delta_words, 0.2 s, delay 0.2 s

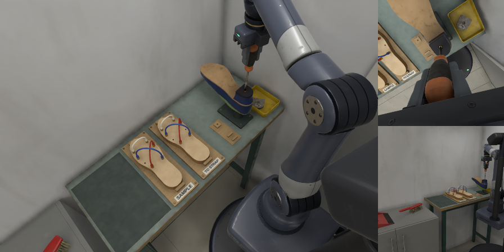R 152 561 617, 0 100 0, 89 0 45, 29. Base. Camera 884, -6 83 55, 100 7 0

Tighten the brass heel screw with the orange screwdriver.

R down 7 away 1 cw 16 close 29 B500500500
